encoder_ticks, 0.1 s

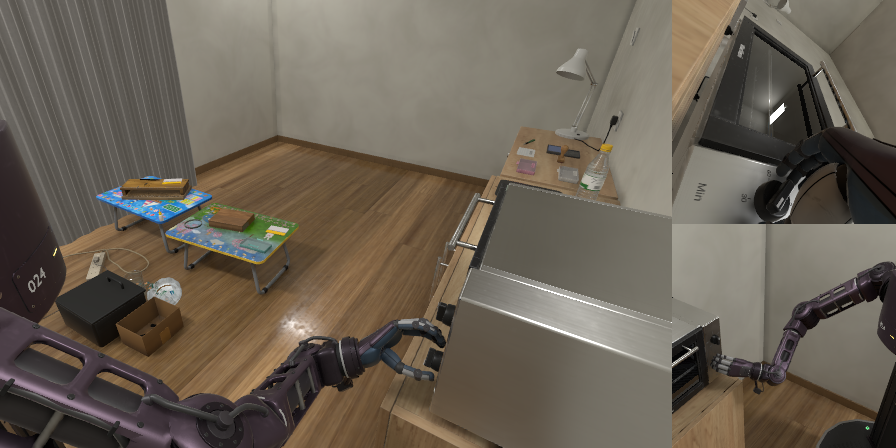R joints 53 22 -94 69 -54 -78 57, 648 -140 834, 71 -71 0, 62 62 48, 42, tips 12 12 105, 18 67 105, 3 67 105, -10 67 102, -23 69 92. Torso joints 599. Camera 372 -474 1310, 26 82 -50, 96 -28 4
2656,2298,984,2832,1430,1162,2694,42,12,12,105,18,67,105,3,67,105,-10,67,102,-23,69,92,599

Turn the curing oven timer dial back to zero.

2657,2300,983,2837,1433,1164,2687,36,12,17,105,18,62,105,3,62,105,-10,62,102,-23,65,92,599
